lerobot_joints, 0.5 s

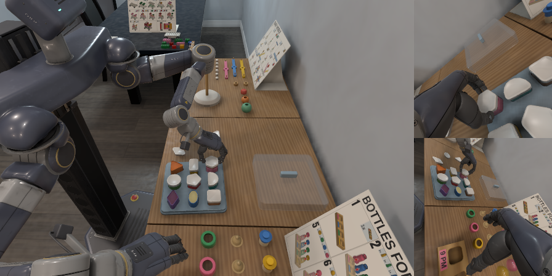R joints 84 80 -62 94 110 -94 -47, 400 -361 212, 0 0 -100, 50 86 0, 96, tips 15 -12 123, 21 106 124, 4 106 125, -13 107 122, -28 104 102. L joints 27 89 -106 117 45 -89 111, 435 87 68, 2 1 -100, -96 -26 -2, 45, tips 16 -15 124, 23 -76 125, 6 -76 125, -10 -43 56, -22 -42 51. Torso joints 480. Camera 564 -514 759, -17 71 -68, 97 22 -2
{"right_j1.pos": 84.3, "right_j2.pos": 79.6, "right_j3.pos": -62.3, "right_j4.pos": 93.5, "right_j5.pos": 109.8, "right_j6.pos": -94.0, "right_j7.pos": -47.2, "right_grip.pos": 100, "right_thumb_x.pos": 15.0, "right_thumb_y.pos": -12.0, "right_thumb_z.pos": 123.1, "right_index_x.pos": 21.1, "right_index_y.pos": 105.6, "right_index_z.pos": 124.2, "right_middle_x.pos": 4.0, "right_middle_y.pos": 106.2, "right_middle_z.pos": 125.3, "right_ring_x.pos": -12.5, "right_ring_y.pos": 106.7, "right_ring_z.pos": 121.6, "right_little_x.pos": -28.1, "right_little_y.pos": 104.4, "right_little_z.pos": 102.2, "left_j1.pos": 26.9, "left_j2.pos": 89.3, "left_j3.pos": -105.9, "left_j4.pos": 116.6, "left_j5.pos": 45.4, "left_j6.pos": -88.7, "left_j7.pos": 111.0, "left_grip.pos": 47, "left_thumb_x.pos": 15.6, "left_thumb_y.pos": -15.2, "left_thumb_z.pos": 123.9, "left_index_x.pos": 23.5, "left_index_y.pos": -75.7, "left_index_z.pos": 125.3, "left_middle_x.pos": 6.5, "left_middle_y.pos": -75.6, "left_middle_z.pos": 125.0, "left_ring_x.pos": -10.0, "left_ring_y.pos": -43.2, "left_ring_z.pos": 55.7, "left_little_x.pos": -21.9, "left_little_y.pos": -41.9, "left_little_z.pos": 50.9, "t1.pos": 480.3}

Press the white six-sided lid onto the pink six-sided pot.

{"right_j1.pos": 84.3, "right_j2.pos": 79.6, "right_j3.pos": -62.3, "right_j4.pos": 93.5, "right_j5.pos": 109.8, "right_j6.pos": -94.0, "right_j7.pos": -47.2, "right_grip.pos": 100, "right_thumb_x.pos": 14.9, "right_thumb_y.pos": -11.9, "right_thumb_z.pos": 123.1, "right_index_x.pos": 21.1, "right_index_y.pos": 105.6, "right_index_z.pos": 124.3, "right_middle_x.pos": 3.9, "right_middle_y.pos": 106.2, "right_middle_z.pos": 125.3, "right_ring_x.pos": -12.6, "right_ring_y.pos": 106.7, "right_ring_z.pos": 121.6, "right_little_x.pos": -28.2, "right_little_y.pos": 104.3, "right_little_z.pos": 102.2, "left_j1.pos": 27.2, "left_j2.pos": 89.0, "left_j3.pos": -106.4, "left_j4.pos": 116.4, "left_j5.pos": 45.0, "left_j6.pos": -88.1, "left_j7.pos": 110.9, "left_grip.pos": 32, "left_thumb_x.pos": 17.0, "left_thumb_y.pos": -33.2, "left_thumb_z.pos": 120.9, "left_index_x.pos": 22.7, "left_index_y.pos": -67.0, "left_index_z.pos": 124.0, "left_middle_x.pos": 6.2, "left_middle_y.pos": -67.0, "left_middle_z.pos": 122.9, "left_ring_x.pos": -10.2, "left_ring_y.pos": -43.4, "left_ring_z.pos": 55.6, "left_little_x.pos": -21.2, "left_little_y.pos": -41.1, "left_little_z.pos": 51.5, "t1.pos": 480.3}
